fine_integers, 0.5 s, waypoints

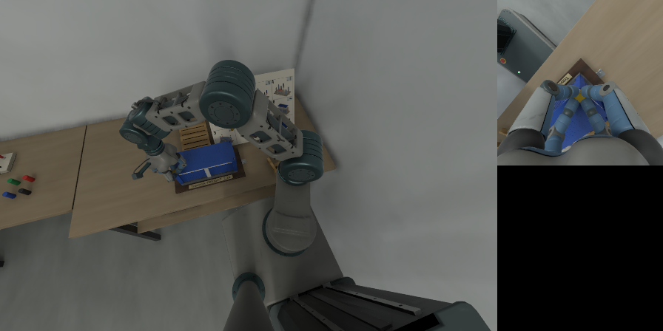R 394 331 137, 0 1 -100, 100 -2 0, 11, tips 0 -16 156, 15 0 157, 0 14 157, -15 0 157. Base. Head -17 62. Camera 2 144 786, 45 -14 -88, -29 -96 0
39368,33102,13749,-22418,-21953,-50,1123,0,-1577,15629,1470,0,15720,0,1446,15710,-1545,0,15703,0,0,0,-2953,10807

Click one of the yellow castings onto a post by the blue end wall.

39330,33016,13660,-22411,-21945,-34,2136,0,-1926,15642,1990,0,15748,0,2088,15682,-2186,0,15677,-10,0,-3,-2951,10807
